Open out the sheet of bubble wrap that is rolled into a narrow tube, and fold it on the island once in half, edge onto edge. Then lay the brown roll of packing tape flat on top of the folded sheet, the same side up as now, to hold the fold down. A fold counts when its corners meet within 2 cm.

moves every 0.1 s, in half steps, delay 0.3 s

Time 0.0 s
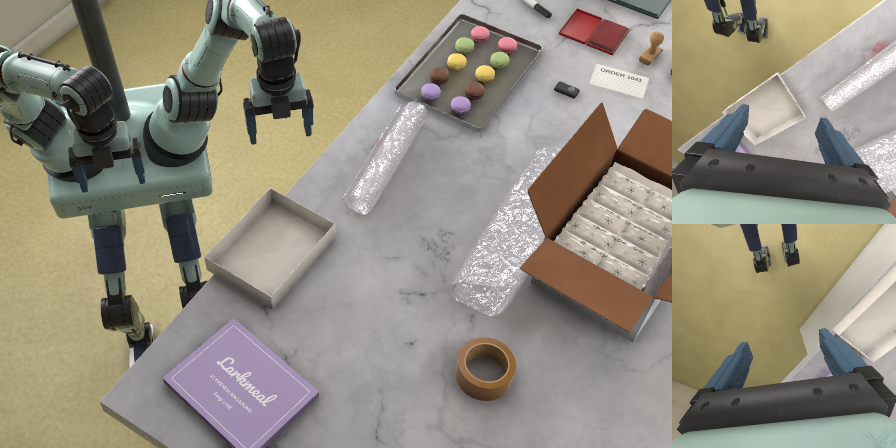C552 R398822521500600500598500520094e345794564 L475814543500600500598500520094e450791604

hold
R500496500 L500496500
R500484500e500484500 L500484500e500484500
R500466500e499466498 L500466500e500466500
R502448499e499448498 L501448497e500450500
R501434497e502440496 L501434497e501442494
R501432497e501438494 L501432497e501440494
R501432497e498436494 L501432497e501438497
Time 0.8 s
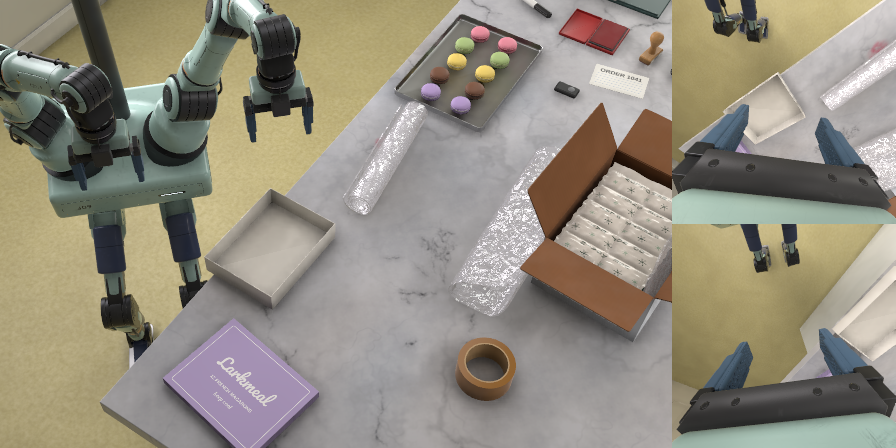C552 R398820521500600500598500520094e345792564 L475812543500600499598500520094e450790603

R501438497e492432496 L501438497e499434503
R501440497497500499500e489426495 L501440497e499430506
R501442497e484424494 L501442497497500499500e498428508
R501444497e484424494 L502444499e500430510
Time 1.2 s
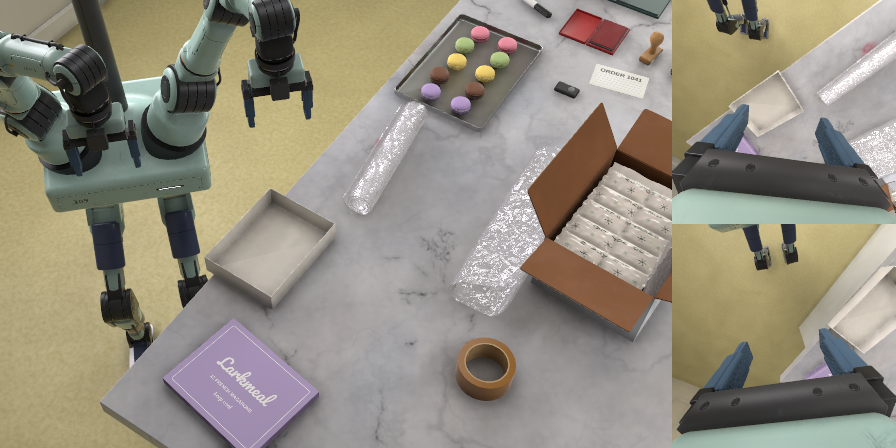C552 R398809521500600500598500520094e345782563 L476801543500600499598500520094e450780602

R500446500500500500500e483426492 L500446500e500432510
R500454500e482426491 L500454500500500500500e498434511
R499468503503500501500e477432491 L499468503503500501500e497440514
R499486503e481454494 L499486503
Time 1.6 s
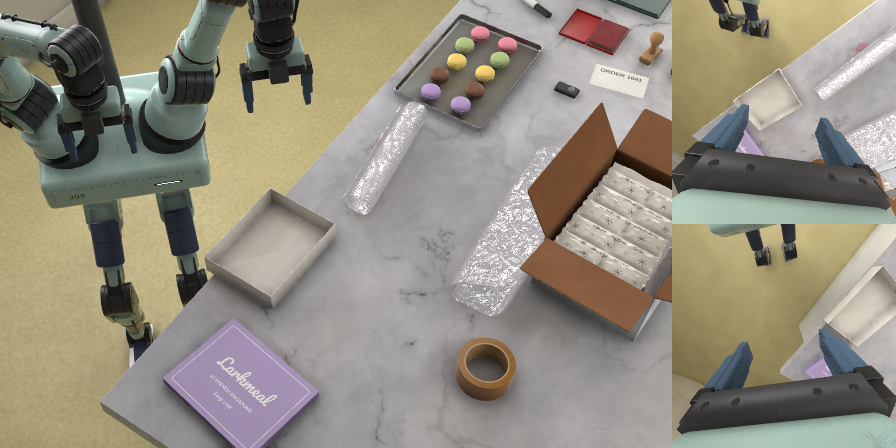C552 R398800520500600499598500520094e343771562 L476791542500600499598500520094e450769603

hold
hold
hold
hold
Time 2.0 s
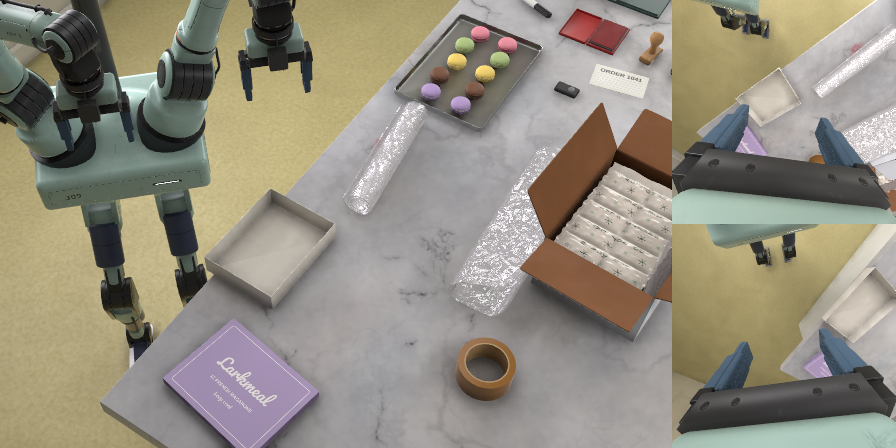C552 R398793520500600499598500520094e340759561 L476785542500600499598500520094e450759605

hold
hold
R499500498 L505502494502504499500
L510508493504508495500
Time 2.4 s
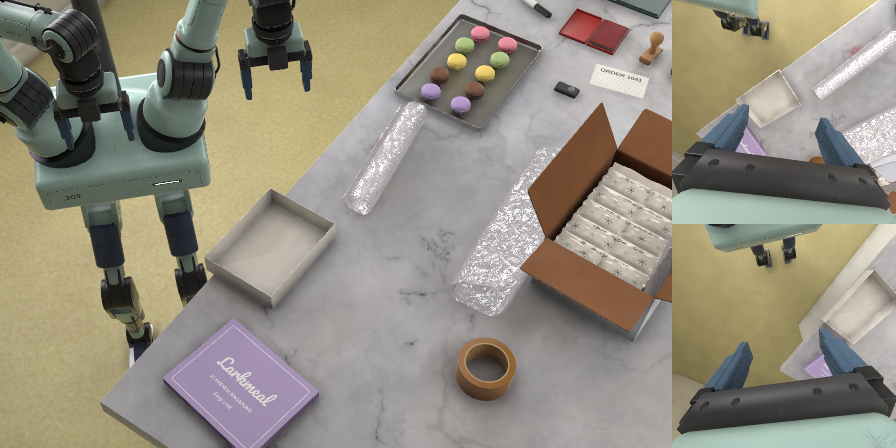C552 R398794521500600500598500520094e340759561 L475785544500600499598500520094e450759606

L525516483505516489500
L536526471508524483500
L547534458511532478500
L552538455512536475500
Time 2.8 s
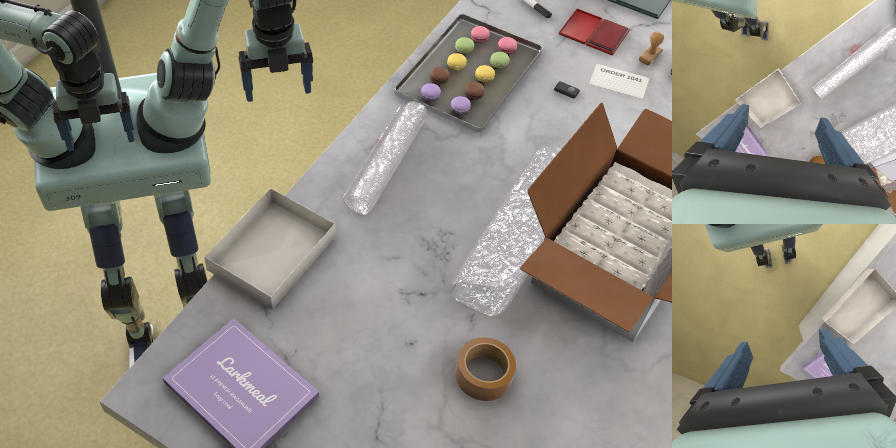C552 R398794521500600500598500520094e340759561 L476786542501600500598499518094e450759605

L555540453514540474500
L558540453514540474500
L558540450514540474500
L558540450514540474500
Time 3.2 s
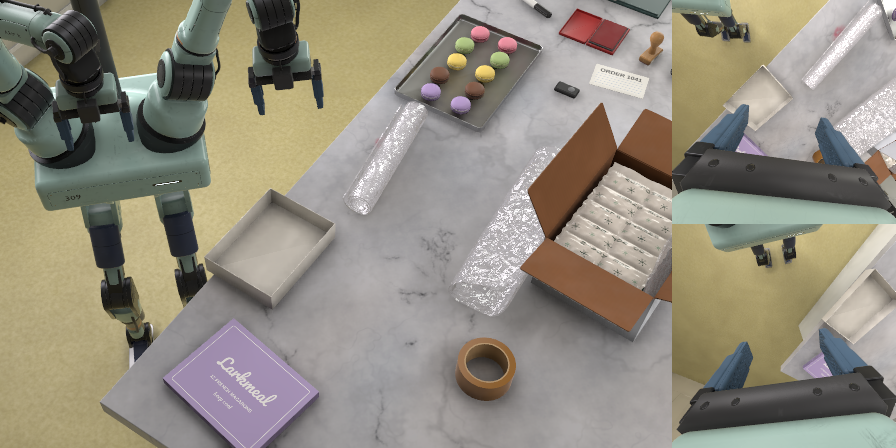C552 R398794521500600500598500520094e339759561 L482790538510599504599490505094e451759600

L557540449512540472500
L557540449512540472500
L557540449512540472500
L557540449512540472500
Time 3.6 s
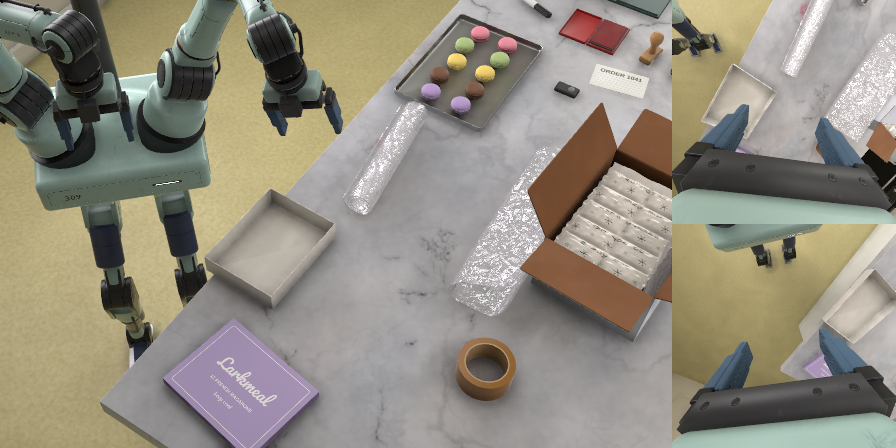C552 R398794521500600500598500520094e339759561 L492797529527596508594475479094e453761593

L557540449512540472500
L556538447514540474500
L556538447514538474500
L556538447514538474500
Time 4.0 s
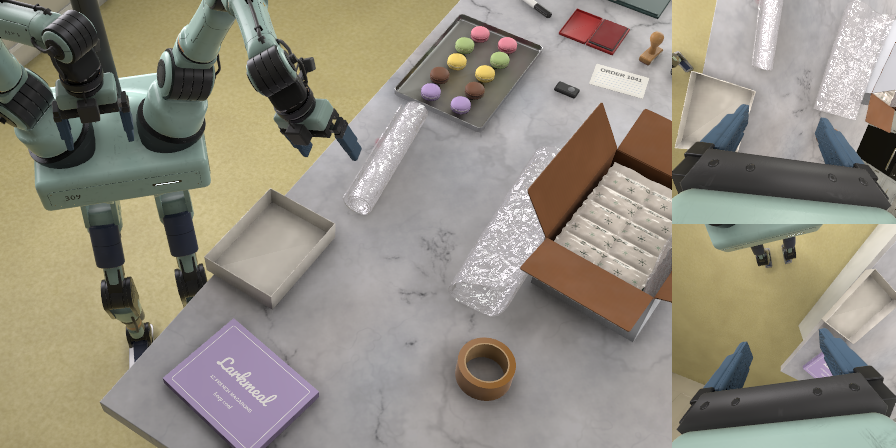C552 R398794521500600500598500520094e339759561 L500803522542591507584464459094e454763588

L556538447512540472500
L555538445512540472500
L555538445512540472500
L555538445514540474500
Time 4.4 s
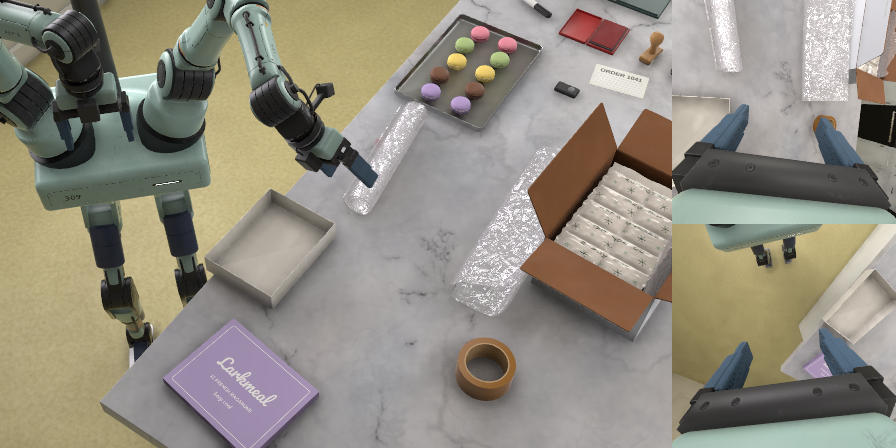C552 R398794521500600500598500520094e340759561 L509809513556583503567457439094e456765583

L555538445514540474500
L554538444514540474500
L552538445512540472500
L552538445512540472500
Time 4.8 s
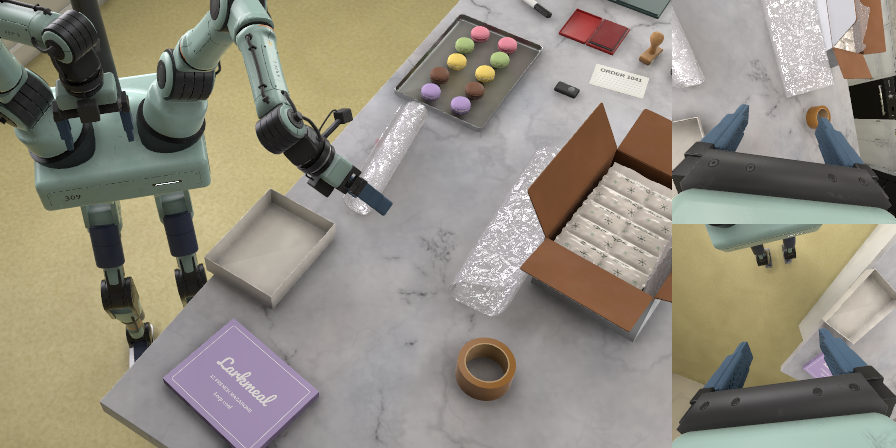C552 R398794521500600500598500520094e340759561 L519816503569572494542454422094e457768578

L552538445512540472500
L551538443514540474500
L551538443514540474500
L551538443514540474500
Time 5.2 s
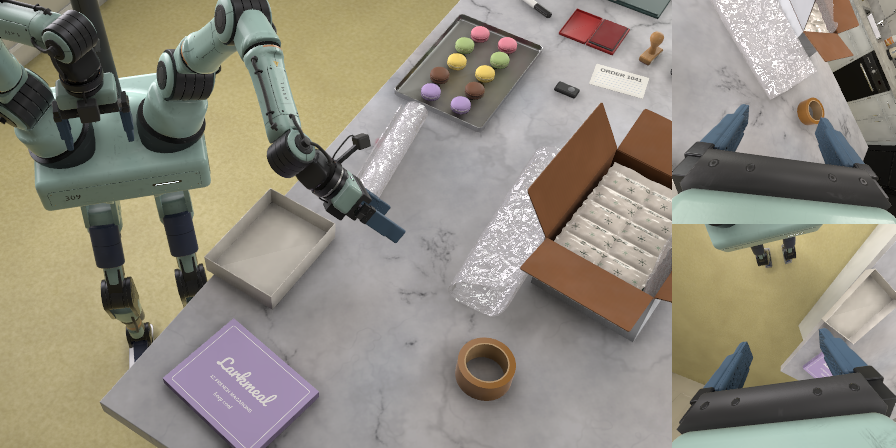C552 R398794521500600500598500520094e340759561 L527822496576563484519455413094e460771574

L551538443512540472500
L551538443512540472500
L551538443511540473500
L548536443514540474500
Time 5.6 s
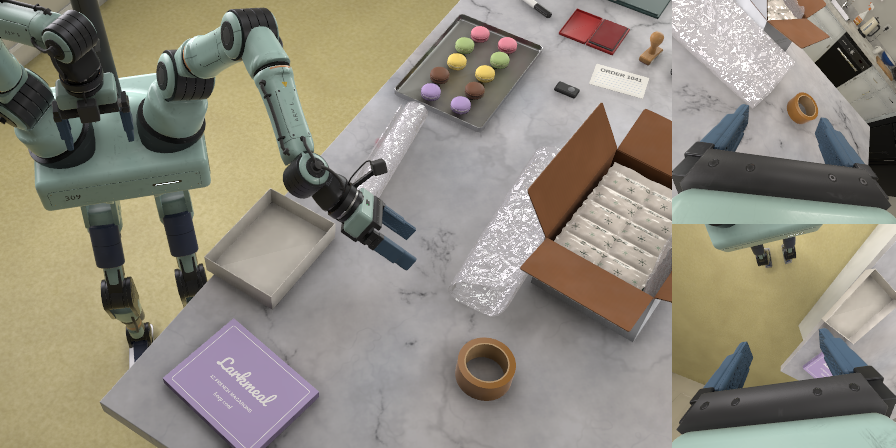C552 R398794521500600500598500520094e340759561 L536829485580552470489463408094e463776569

L548536443514540474500
L548536443512540472500
L548538443511540473500
L546538444511540473500
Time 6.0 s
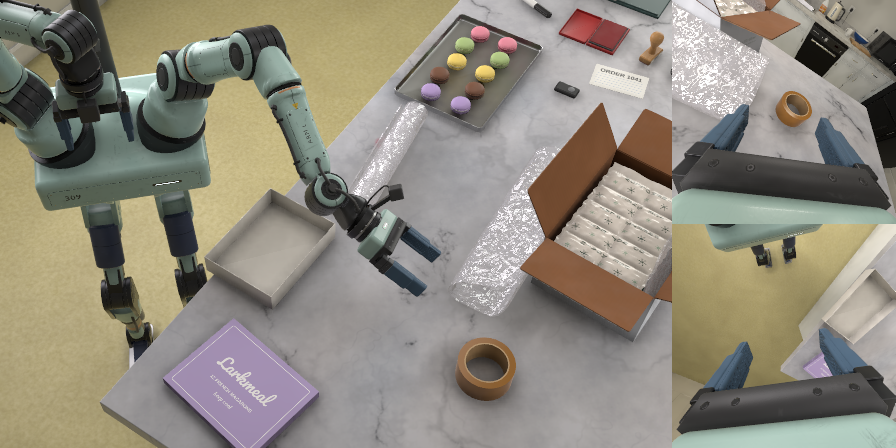C552 R398794521500600500598500520094e339759561 L545835476578543455464473411094e466782564

L543536446512538475500
L540534453511534478500
L533526463509526482500
L524518474505518487500
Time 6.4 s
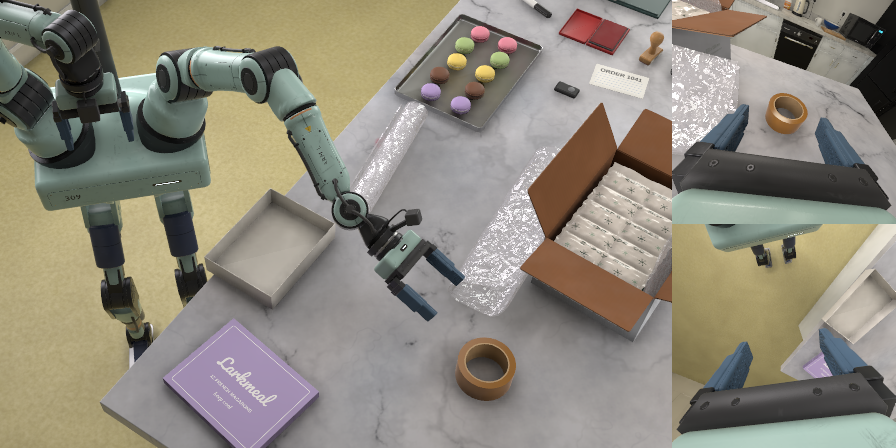C552 R398794521500600500598500520094e339759561 L551841468574537443444485418094e472792559

L514506485502510492500
hold
hold
hold
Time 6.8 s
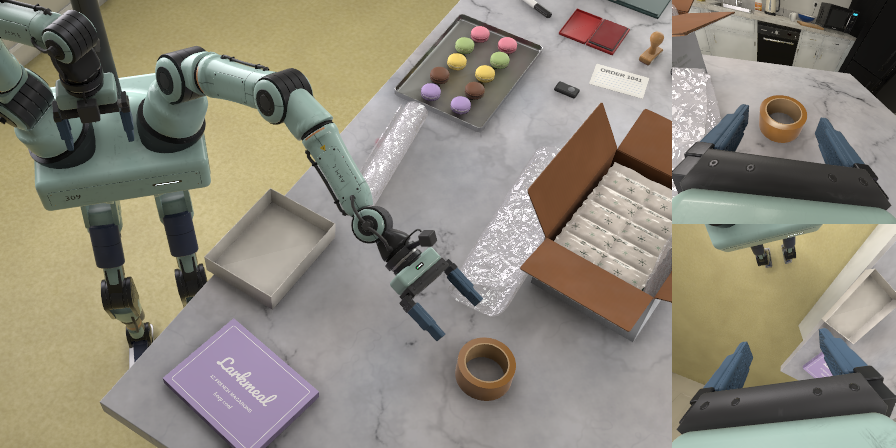C552 R398794521500600500598500520094e339759561 L557847460566532432428499430094e478803557

hold
L502512496
L504524495
L506550488500502500500
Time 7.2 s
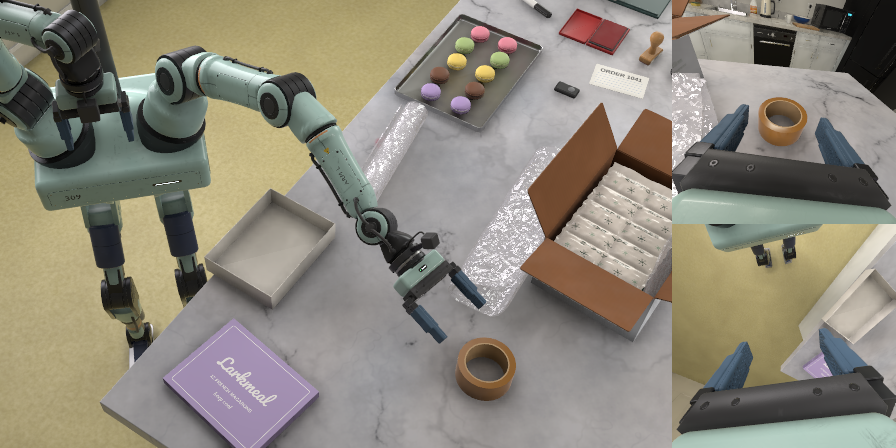C552 R398794521500600500598500520094e340759561 L558847459565531430427500432094e479805557

L510566483
L516572477
L523568477
L529552478499500503500
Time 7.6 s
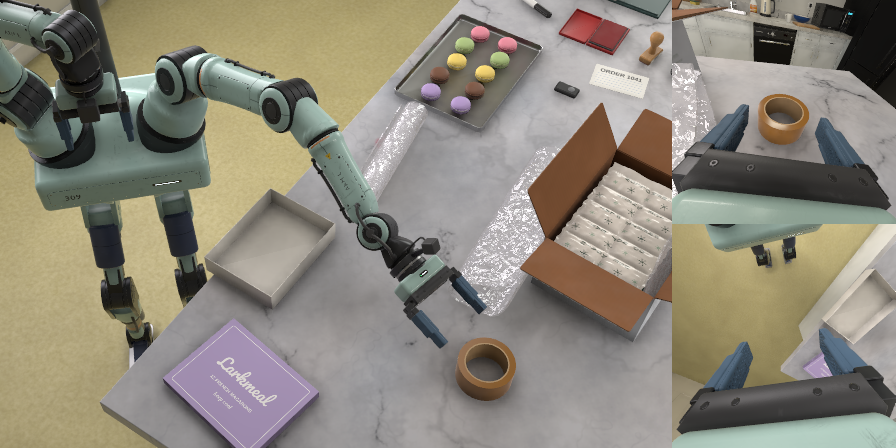C552 R398794521500600500598500520094e340759561 L559852458565531430427500432094e480808557

L527534479498500501500
L534518493498498501500
L527504494499498498500
Re502500499 L505496482499502498500e483580482
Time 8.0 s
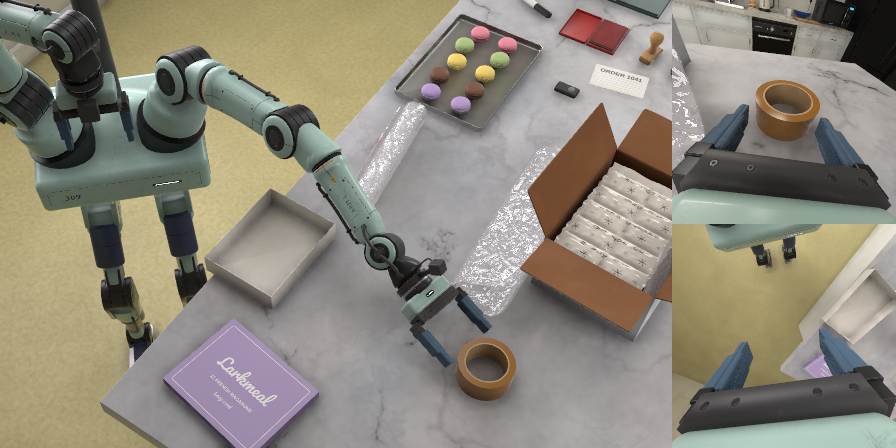C552 R398794521500600500598500520094e340759561 L563863455564532430426500432094e480821552

L486494473e487564487
L479498473
L474494476500504500492
L491490494
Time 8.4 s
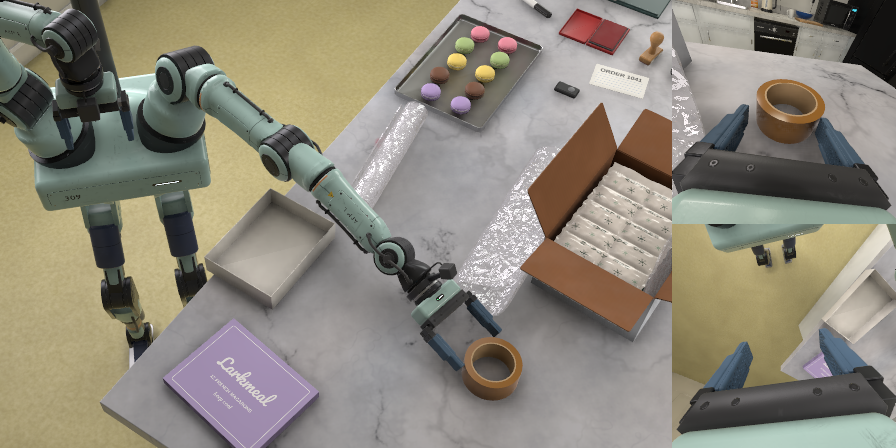C552 R398793521500600500598500520094e339758561 L568863454565531431427499431094e478832548

hold
hold
hold
hold
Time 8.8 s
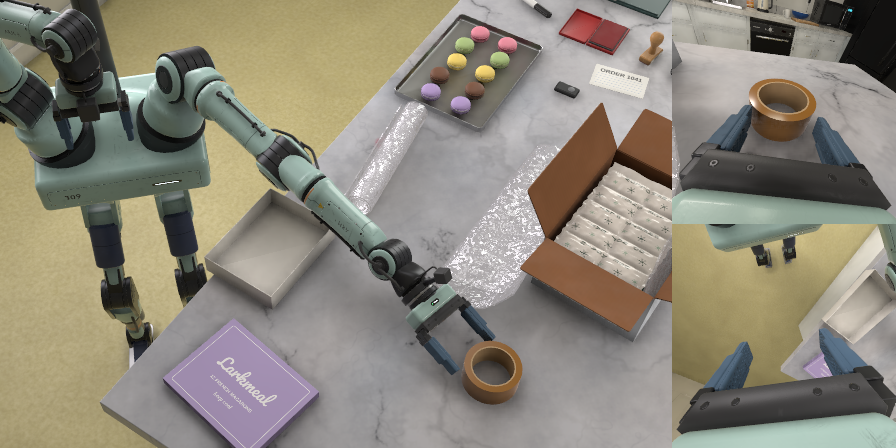C552 R398794521500600500598500520094e340759561 L564863451564531429426499433086e476839547

hold
hold
hold
hold
